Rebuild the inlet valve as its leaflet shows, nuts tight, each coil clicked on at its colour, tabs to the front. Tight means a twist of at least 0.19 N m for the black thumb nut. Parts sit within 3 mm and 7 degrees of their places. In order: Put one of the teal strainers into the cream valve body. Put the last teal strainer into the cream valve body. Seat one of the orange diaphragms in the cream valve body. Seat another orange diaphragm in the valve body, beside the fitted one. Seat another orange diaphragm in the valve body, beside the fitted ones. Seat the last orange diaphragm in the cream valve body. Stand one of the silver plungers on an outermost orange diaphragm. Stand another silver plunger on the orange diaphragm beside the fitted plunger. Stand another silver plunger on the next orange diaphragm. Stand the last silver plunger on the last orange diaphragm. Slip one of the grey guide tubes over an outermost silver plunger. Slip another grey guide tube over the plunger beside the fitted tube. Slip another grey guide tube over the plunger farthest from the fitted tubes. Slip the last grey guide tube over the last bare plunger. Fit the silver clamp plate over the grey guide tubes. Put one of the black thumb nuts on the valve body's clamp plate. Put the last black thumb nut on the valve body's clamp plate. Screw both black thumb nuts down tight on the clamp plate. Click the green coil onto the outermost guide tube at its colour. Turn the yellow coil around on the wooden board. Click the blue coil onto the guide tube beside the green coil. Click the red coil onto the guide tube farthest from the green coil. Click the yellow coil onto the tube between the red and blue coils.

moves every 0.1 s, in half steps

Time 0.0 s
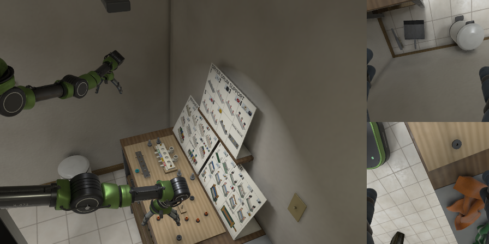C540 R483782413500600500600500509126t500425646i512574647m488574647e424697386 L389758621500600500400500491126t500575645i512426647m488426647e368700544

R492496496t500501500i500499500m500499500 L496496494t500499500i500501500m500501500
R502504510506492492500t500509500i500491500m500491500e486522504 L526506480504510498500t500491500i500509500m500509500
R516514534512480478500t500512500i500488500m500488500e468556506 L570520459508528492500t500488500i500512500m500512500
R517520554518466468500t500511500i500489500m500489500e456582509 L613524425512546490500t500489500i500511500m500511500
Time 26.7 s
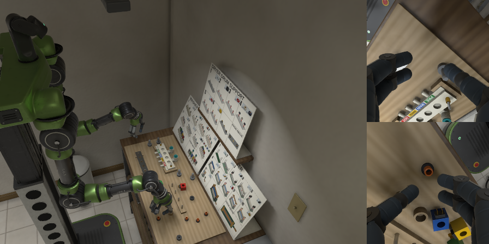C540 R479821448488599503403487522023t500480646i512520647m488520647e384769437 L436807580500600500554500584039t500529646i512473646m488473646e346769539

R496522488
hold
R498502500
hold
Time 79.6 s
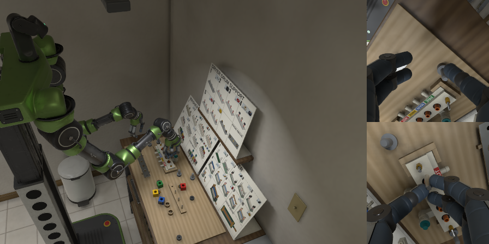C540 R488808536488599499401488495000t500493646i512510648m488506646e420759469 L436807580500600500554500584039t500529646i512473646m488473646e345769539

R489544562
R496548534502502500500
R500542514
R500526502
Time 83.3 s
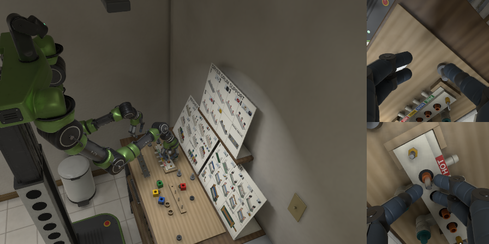C540 R486820542491600498400491496014t500484646i512516647m488514646e421757474 L436807580500600500554500584039t500529646i512473646m488473646e345769539

Rm500502500
R500496498
R500488498m500501500
R500474498
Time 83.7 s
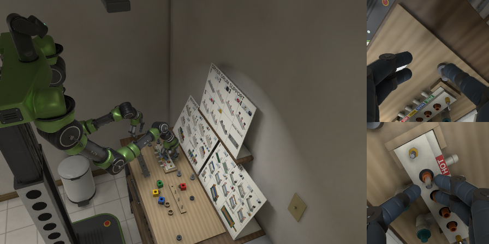C540 R487819542491600498400491496016t500483646i512516647m488515646e421757474 L436807580500600500554500584039t500529646i512473646m488473646e345769539

R500458498
R500448494
R502454478
R507470456
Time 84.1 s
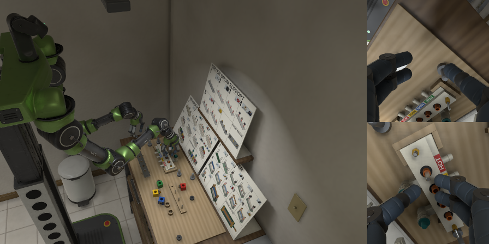C540 R487812540491600498400491496017t500483646i512516647m488516646e420757474 L436807580500600500554500584039t500529646i512473646m488473646e345769539

R513490424500502502500
R519502400
R523510384500504502500
R523514378502504502500
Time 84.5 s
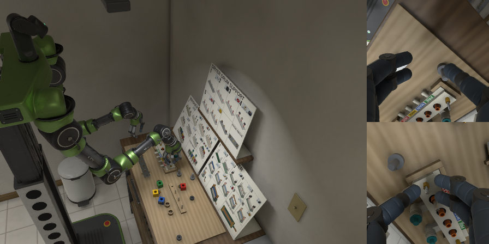C540 R491812523490600499401490498017t500483646i512516647m488516646e418762464 L436807580500600500554500584039t500529646i512473646m488473646e345769539

R521514378502504502500
R519514378500504502500
R521514378500504502500
R523516380500504502500
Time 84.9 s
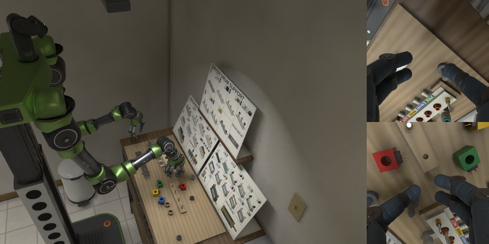C540 R495815502489599500401489500017t500483646i512516647m488516646e414765454 L436807580501600500554500584039t500529646i512473646m488473646e345769539

R521518396
R519520416500502500500
R509524446
R504522474
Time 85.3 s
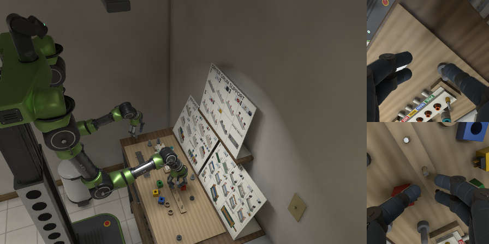C540 R498818489488599500401488501017t500483646i512516647m488516646e411767448 L436807580500600500554500584039t500529646i512473646m488473646e345769539

R498516492
R498508498
hold
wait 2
R498504500
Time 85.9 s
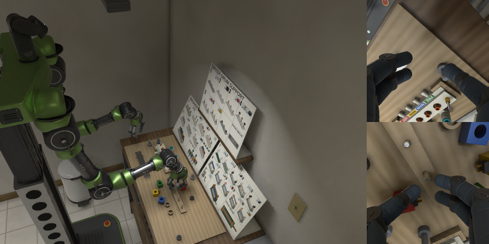C540 R498820488488599500401488501017t500483646i512516647m488516646e411767448 L436807580500600500554500584039t500529646i512473646m488473646e345769539

R498510500500502500500
R498520498
R498524498t500505499i500495499m500496500
R498524498t500506499i500494499
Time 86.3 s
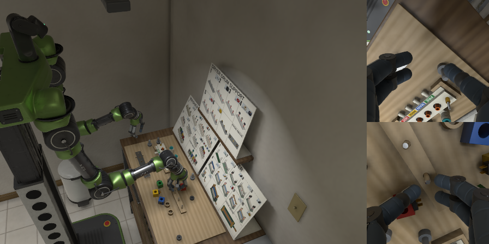C540 R498823488488599500401488502016t500483646i512516647m488515646e411767448 L436807580500600500554500584039t500529646i512473646m488473646e345769539

R500518500t500505500i500494500m500495500
R498512500t500504500i500495500m500495500
Rt500504500i500495500m500495500
R498500498t500505500i500495500m500495500
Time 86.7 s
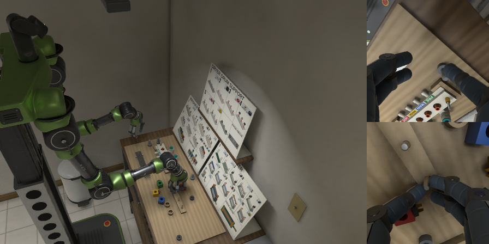C540 R498826488488599500401488502003t500489645i512509647m488509647e411767448 L436807580500600500554500584039t500529646i512473646m488473646e345769539

Rt500500501i500500499m500495500
Rt500502499i500497499m500499499
R498496500i500497498m500500499
R500486500t500504498i500495499m500499499
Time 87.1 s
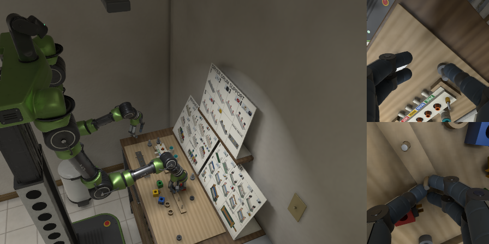C540 R498826487488599500401488502000t500491645i512509647m488506646e411767448 L436807580500600500554500584039t500529646i512473646m488473646e345769539

R500472500
R498454502
R494444510i500495498
R488444540
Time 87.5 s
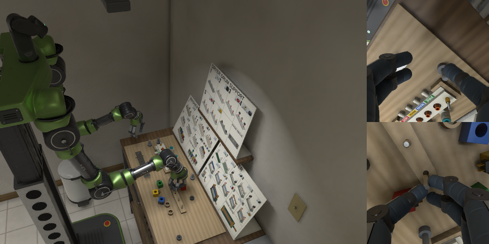C540 R498821488488599500401488502000t500491645i512509647m488505645e411767448 L436807580500600500554500584039t500529646i512473646m488473646e345769539

R481452572
R475462600500502502500
R473468616
R469474624
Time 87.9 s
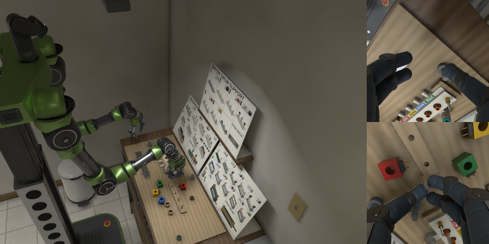C540 R494812503488599500401488503000t500491645i512509647m488505645e414765454 L436807580500600500554500584039t500529646i512473646m488473646e345769539

R467476628
R468474630
R469474628500502500500
R469474626
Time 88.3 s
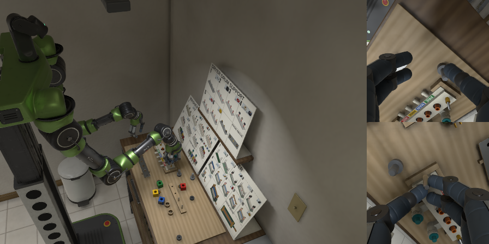C540 R489808526487599500401487503000t500491645i512509647m488505645e419761465 L436807580500600500554500584039t500529646i512473646m488473646e345769539

R469480624
R471490612
R477506592
R485528558502502498500
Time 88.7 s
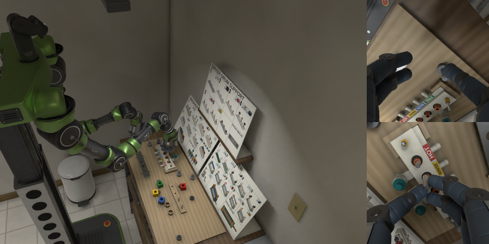C540 R484806547487599499401488504000t500491645i512509647m488505645e422755478 L436807580500600500554500584039t500529646i512473646m488473646e345769539

R494548528
R498552508
R500542500
R498526500
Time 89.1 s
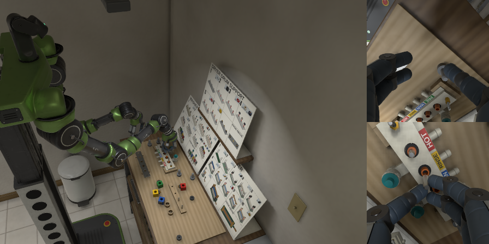C540 R483815551488599500401488505000t500491645i512509647m488505645e422753481 L436807580500600500554500584039t500529646i512473646m488473646e345769539

R498512498
hold
hold
hold
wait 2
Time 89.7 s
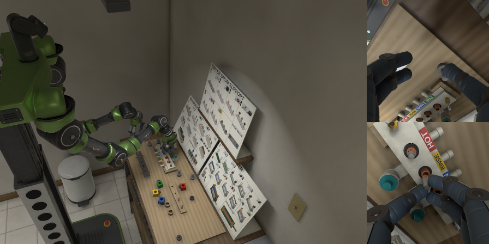C540 R483816551488599500401488505000t500491645i512509647m488505645e422753481 L436807580500600500554500584039t500529646i512473646m488473646e345769539

R498498496
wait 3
R498498498498500498500
R496498498494500496500
R496498500492500494500
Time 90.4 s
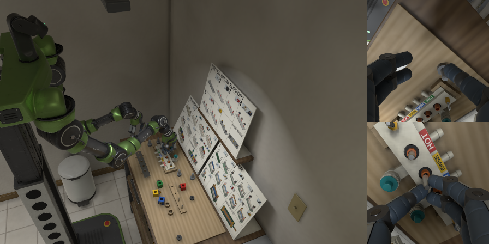C540 R483816550489599499401489505000t500491645i512509647m488505645e422753481 L436807580500600500554500584039t500529646i512473646m488473646e345769539

R494498500492500494500
hold
R496500498
R498502498
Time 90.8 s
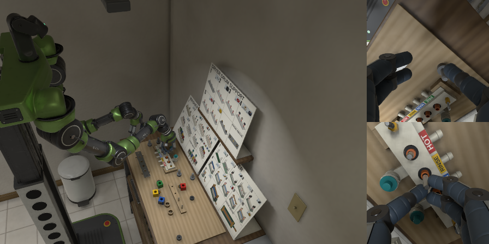C540 R483816551492600496400492505000t500491645i512509647m488505645e422753482 L436807580500600500554500584039t500529646i512473646m488473646e345769539

R498506498
R498506496
R498506496
hold
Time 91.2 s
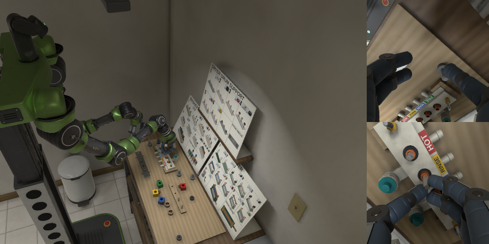C540 R482818551492600496400492505000t500491645i512509647m488505645e422753482 L436807580500600500554500584039t500529646i512473646m488473646e345769539

hold
hold
R500502498
R498506498
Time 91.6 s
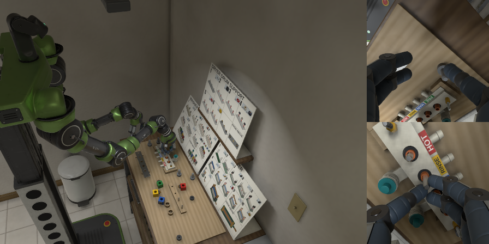C540 R482818550492600496400492505000t500491645i512509647m488505645e422753482 L436807580500600500554500584039t500529646i512473646m488473646e345769539

R498510500
R498512500
hold
Rt500502499
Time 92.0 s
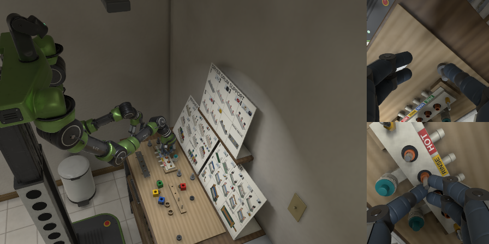C540 R482820551492600496400492505000t500491645i512509647m488505645e422752483 L436807580500600500554500584039t500529646i512473646m488473646e345769539

Rt500501500i500499500
Rt500499500i500501500m500501500
Rt500498500i500502500m500503500
Rt500496500i500503500m500504500
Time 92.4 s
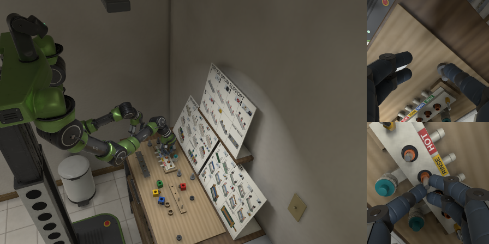C540 R482820551492600496400492505001t500490645i512510647m488505645e422752483 L436807580500600500554500584039t500529646i512473646m488473646e345769539

Rt500495500i500504500m500505500
Rt500495500i500506500m500508501
Rt500496500i500504499m500507501
hold
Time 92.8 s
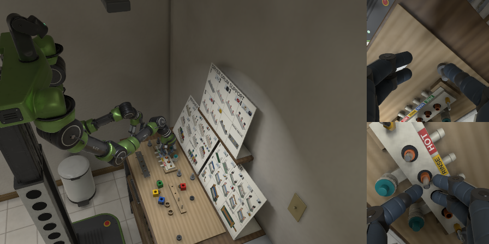C540 R482820551492600496400492505013t500484645i512515647m488513646e422752483 L436807580500600500554500584039t500529646i512473646m488473646e345769539

Rm500503500
R498496498
R498486498m500501500
R498470498
